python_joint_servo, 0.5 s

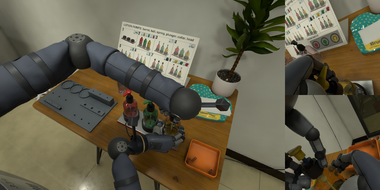R joints 7 0 -49 106 -68 -91 147, 508 -68 84, 94 7 -34, 8 -100 0, 53, tips 14 12 124, 24 80 125, 6 81 125, -10 43 56, -22 42 50. L joints 91 -2 -98 89 60 -103 122, 512 -67 138, 0 0 -100, -84 -55 0, 21, tips 16 -28 124, 22 -65 126, 3 -63 125, -12 -58 121, -28 -60 110. Torso joints 621. Base. Camera 174 -165 604, 57 39 -72, 56 -83 -1
right.servo_j([0.125, -0.006, -0.860, 1.844, -1.190, -1.593, 2.561])
right.gripper.move(0.053)
right.move_thumb(0.014, 0.012, 0.124)
right.move_index(0.024, 0.080, 0.125)
right.move_middle(0.006, 0.081, 0.125)
right.move_ring(-0.010, 0.043, 0.056)
right.move_little(-0.022, 0.042, 0.050)
left.servo_j([1.588, -0.030, -1.706, 1.550, 1.051, -1.796, 2.130])
left.gripper.move(0.021)
left.move_thumb(0.016, -0.028, 0.124)
left.move_index(0.022, -0.065, 0.126)
left.move_middle(0.003, -0.063, 0.125)
left.move_ring(-0.012, -0.058, 0.121)
left.move_little(-0.028, -0.060, 0.110)
torso.move(0.621)
base.move(0.000, 0.000, 0.000)

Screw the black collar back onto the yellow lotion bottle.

right.servo_j([0.122, -0.005, -0.859, 1.840, -1.190, -1.589, 2.568])
right.gripper.move(0.039)
right.move_thumb(0.017, 0.048, 0.115)
right.move_index(0.022, 0.062, 0.122)
right.move_middle(0.005, 0.062, 0.120)
right.move_ring(-0.010, 0.043, 0.055)
right.move_little(-0.021, 0.041, 0.051)
left.servo_j([1.622, 0.292, -1.756, 1.807, 0.979, -1.085, 1.192])
left.gripper.move(0.006)
left.move_thumb(0.018, -0.057, 0.113)
left.move_index(0.020, -0.046, 0.120)
left.move_middle(0.004, -0.054, 0.121)
torso.move(0.623)
